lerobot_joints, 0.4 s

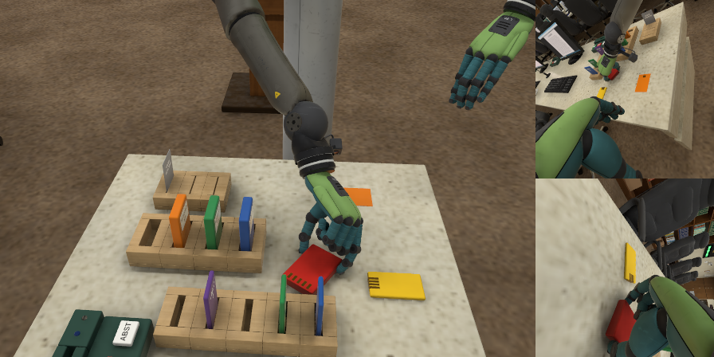R joints 58 -15 -94 23 41 -19 -6, 686 122 14, 48 -22 -85, 44 90 1, 38, tips 14 9 124, 15 81 125, 6 44 71, -10 40 64, -21 39 57. L joints -20 49 20 124 70 -76 -26, 366 358 185, -5 3 -100, -76 65 6, 96, tips 15 12 123, 21 -106 124, 4 -106 125, -13 -107 122, -28 -104 102. Camera 1225 152 581, -78 -18 -60, -21 98 -1
{"right_j1.pos": 57.6, "right_j2.pos": -14.7, "right_j3.pos": -94.3, "right_j4.pos": 22.6, "right_j5.pos": 41.4, "right_j6.pos": -18.9, "right_j7.pos": -6.4, "right_grip.pos": 40, "right_thumb_x.pos": 13.8, "right_thumb_y.pos": 9.2, "right_thumb_z.pos": 123.9, "right_index_x.pos": 14.6, "right_index_y.pos": 81.0, "right_index_z.pos": 125.3, "right_middle_x.pos": 6.2, "right_middle_y.pos": 43.6, "right_middle_z.pos": 71.4, "right_ring_x.pos": -9.6, "right_ring_y.pos": 40.3, "right_ring_z.pos": 63.6, "right_little_x.pos": -21.4, "right_little_y.pos": 39.1, "right_little_z.pos": 57.3, "left_j1.pos": -19.9, "left_j2.pos": 49.4, "left_j3.pos": 19.9, "left_j4.pos": 124.0, "left_j5.pos": 70.0, "left_j6.pos": -76.0, "left_j7.pos": -25.8, "left_grip.pos": 100, "left_thumb_x.pos": 15.1, "left_thumb_y.pos": 12.0, "left_thumb_z.pos": 123.1, "left_index_x.pos": 21.1, "left_index_y.pos": -105.7, "left_index_z.pos": 124.2, "left_middle_x.pos": 4.0, "left_middle_y.pos": -106.2, "left_middle_z.pos": 125.3, "left_ring_x.pos": -12.5, "left_ring_y.pos": -106.9, "left_ring_z.pos": 121.5, "left_little_x.pos": -28.1, "left_little_y.pos": -104.4, "left_little_z.pos": 102.2}

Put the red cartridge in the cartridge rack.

{"right_j1.pos": 60.2, "right_j2.pos": -9.2, "right_j3.pos": -93.4, "right_j4.pos": 35.2, "right_j5.pos": 35.3, "right_j6.pos": -25.7, "right_j7.pos": 0.8, "right_grip.pos": 24, "right_thumb_x.pos": 14.8, "right_thumb_y.pos": 13.9, "right_thumb_z.pos": 123.9, "right_index_x.pos": 15.7, "right_index_y.pos": 76.0, "right_index_z.pos": 125.3, "right_middle_x.pos": 6.2, "right_middle_y.pos": 43.6, "right_middle_z.pos": 69.4, "right_ring_x.pos": -9.6, "right_ring_y.pos": 41.3, "right_ring_z.pos": 61.1, "right_little_x.pos": -21.3, "right_little_y.pos": 40.1, "right_little_z.pos": 54.9, "left_j1.pos": -19.9, "left_j2.pos": 49.4, "left_j3.pos": 20.0, "left_j4.pos": 123.9, "left_j5.pos": 70.0, "left_j6.pos": -76.0, "left_j7.pos": -25.8, "left_grip.pos": 100, "left_thumb_x.pos": 15.0, "left_thumb_y.pos": 11.9, "left_thumb_z.pos": 123.1, "left_index_x.pos": 21.1, "left_index_y.pos": -105.6, "left_index_z.pos": 124.2, "left_middle_x.pos": 4.0, "left_middle_y.pos": -106.2, "left_middle_z.pos": 125.3, "left_ring_x.pos": -12.6, "left_ring_y.pos": -106.9, "left_ring_z.pos": 121.5, "left_little_x.pos": -28.1, "left_little_y.pos": -104.4, "left_little_z.pos": 102.2}
